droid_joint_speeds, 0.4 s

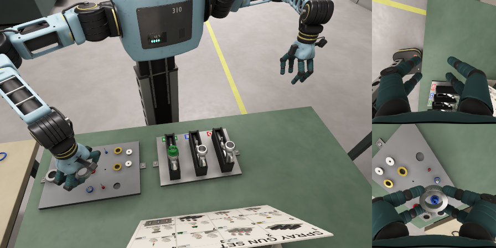R joints 95 80 -107 106 -93 78 -105, 425 -399 104, 0 0 -100, 66 -76 0, 26, tips 19 -22 109, 19 21 109, -19 21 109, -19 -21 110. L joints 64 95 -57 121 -86 90 21, 381 399 216, 9 -1 -100, 99 -9 9, 49, tips 19 33 131, 19 -33 131, -19 -33 131, -19 33 131. Torso joints 770. Base. Camera 830 -237 715, -59 26 -77, 40 92 1

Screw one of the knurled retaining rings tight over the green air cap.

[0.27, -0.50, 0.00, 0.14, 0.20, 0.17, -0.63, 0.90, 0.000, -0.003, 0.001, 0.000, 0.003, 0.001, 0.000, 0.003, -0.002, 0.000, -0.003, 0.000, -0.06, 0.00, 0.07, 0.00, 0.01, 0.01, 0.00, 0.56, 0.000, 0.000, 0.000, 0.000, 0.000, 0.000, 0.000, 0.000, 0.000, 0.000, 0.000, 0.000, -0.006, 0.000, 0.000, 0.000]
